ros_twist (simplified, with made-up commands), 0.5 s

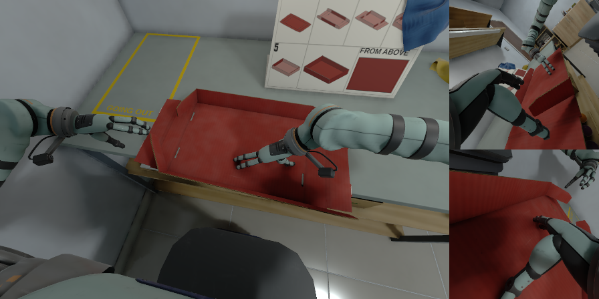R 393 -38 776, 1 0 -100, -18 98 0, 81, tips 11 -32 89, 22 118 85, -3 125 89. L 367 309 877, 17 -47 -87, -29 82 -50, 81, tips 13 11 103, 18 -90 104, 3 -89 106. Base. Head 12 48. Camera 196 17 1237, 44 14 -89, 20 -98 -5

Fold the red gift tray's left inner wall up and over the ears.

right_twist: {linear: {x: 0.001, y: 0.001, z: -0.005}, angular: {x: 0.00, y: 0.00, z: 0.00}}
right_gripper: {position: 0.080}
right_thumb: {thumb_x: 0.000, thumb_y: 0.000, thumb_z: 0.000}
right_index: {index_x: 0.000, index_y: -0.002, index_z: 0.003}
right_middle: {middle_x: 0.049, middle_y: 0.012, middle_z: -0.014}
left_twist: {linear: {x: 0.000, y: 0.000, z: 0.000}, angular: {x: 0.00, y: 0.00, z: 0.00}}
left_gripper: {position: 0.081}
left_thumb: {thumb_x: 0.000, thumb_y: 0.000, thumb_z: 0.000}
left_index: {index_x: 0.000, index_y: 0.000, index_z: 0.000}
left_middle: {middle_x: 0.000, middle_y: 0.000, middle_z: 0.000}
cmd_vel: {linear: {x: 0.000, y: 0.000}, angular: {z: 0.000}}
head: {pan: 0.00, tilt: 0.00}
